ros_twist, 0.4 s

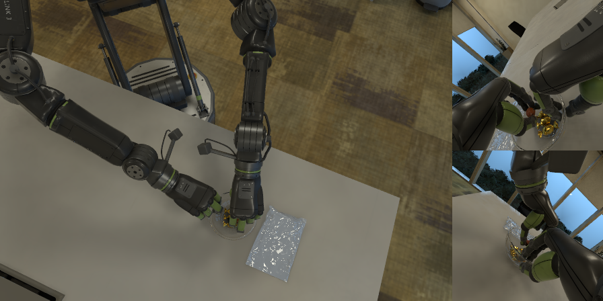R 680 6 799, 33 28 -90, 69 58 43, 1, tips 15 38 124, 24 53 126, 6 54 125, -10 42 58, -22 41 52. L 733 47 806, 25 -11 -96, -87 41 -27, 14, tips 15 -30 124, 23 -58 126, 6 -60 125, -10 -41 60, -21 -40 54. Camera 843 -55 1621, -33 17 -93, 38 93 3

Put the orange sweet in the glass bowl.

right_twist: {linear: {x: 0.000, y: 0.000, z: 0.000}, angular: {x: 0.00, y: 0.00, z: 0.00}}
right_gripper: {position: 0.000}
right_thumb: {thumb_x: 0.000, thumb_y: 0.000, thumb_z: 0.000}
right_index: {index_x: 0.000, index_y: 0.000, index_z: 0.000}
right_middle: {middle_x: 0.000, middle_y: 0.000, middle_z: 0.000}
right_ring: {ring_x: 0.000, ring_y: 0.000, ring_z: 0.000}
right_little: {little_x: 0.000, little_y: 0.000, little_z: 0.000}
left_twist: {linear: {x: -0.002, y: -0.006, z: -0.041}, angular: {x: 0.00, y: 0.00, z: 0.00}}
left_gripper: {position: 0.000}
left_thumb: {thumb_x: 0.000, thumb_y: 0.000, thumb_z: 0.000}
left_index: {index_x: 0.000, index_y: 0.000, index_z: 0.000}
left_middle: {middle_x: 0.000, middle_y: 0.000, middle_z: 0.000}
left_ring: {ring_x: 0.000, ring_y: 0.000, ring_z: 0.000}
left_little: {little_x: 0.000, little_y: 0.000, little_z: 0.000}
